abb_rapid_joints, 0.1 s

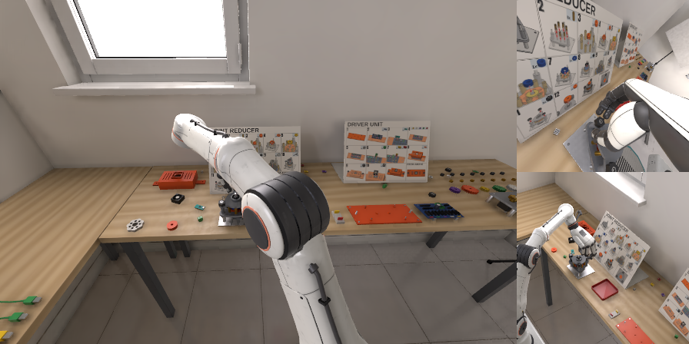R joints -33 27 70 -72 112 68, 639 212 110, -1 0 -100, 34 -94 0, 35, tips 22 38 176, 34 94 178, 9 96 178, -14 58 93, -30 56 84. Torso joints 280. Base. Camera 30 154 586, 83 -4 -56, -5 -100 0
MoveAbsJ [-32.5,27.4,69.9,-72.3,112.1,67.7], vmax, fine, tool0;
g_MoveTo 35.1;
Set_thumb [21.6,38.3,176.2];
Set_index [34.2,93.6,178.5];
Set_middle [9.2,95.9,178.3];
Set_ring [-14.0,57.5,93.1];
Set_little [-30.3,56.0,84.0];
Set_torso [280.0];
Set_base [0.0,0.0,0.0];

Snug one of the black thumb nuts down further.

MoveAbsJ [-32.1,18.9,81.6,-64.7,92.0,63.5], vmax, fine, tool0;
g_MoveTo 34.3;
Set_thumb [21.8,38.4,176.2];
Set_index [34.2,93.5,178.5];
Set_middle [9.2,94.3,178.4];
Set_ring [-14.1,57.1,93.4];
Set_little [-29.9,56.0,84.4];
